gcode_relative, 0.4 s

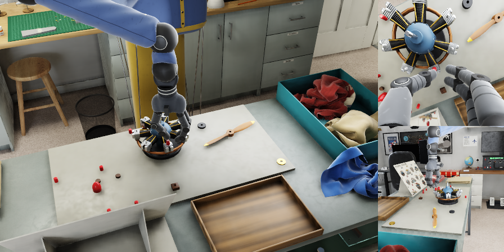R 790 -207 139, -1 5 -100, 45 89 4, 17, tips 0 -21 177, 15 20 178, -15 19 178. Base. Camera 1808 -508 1014, -74 26 -62, 35 94 -1

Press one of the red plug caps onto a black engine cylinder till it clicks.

G91 G1 X0.3 Y3.0 Z-6.7 A0.0 B0.0 C0.0 S18.1
